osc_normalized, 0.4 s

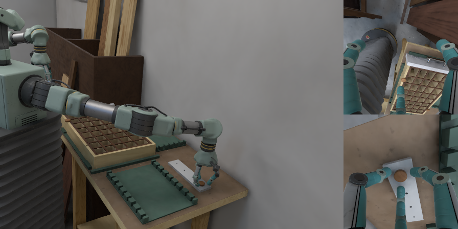R 330 -760 26, 0 0 -100, -27 96 0, 42, tips 0 -29 147, 25 14 147, -25 14 146. L 395 222 234, 1 0 -100, 96 27 1, 140, tips 0 78 147, 68 -39 147, -67 -38 146. Base. Camera -691 -1046 715, 85 38 -37, 44 -89 11

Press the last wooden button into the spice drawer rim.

[0.003, -0.003, -0.033, 0.000, 0.000, 0.000, 0.41, 0.000, 0.000, 0.000, 0.000, 0.000, 0.000, 0.000, 0.000, 0.000, 0.000, 0.000, 0.000, 0.000, 0.000, 0.000, -0.97, 0.000, 0.000, 0.000, 0.000, 0.000, 0.000, 0.000, 0.000, 0.000, 0.000, 0.000, 0.000]
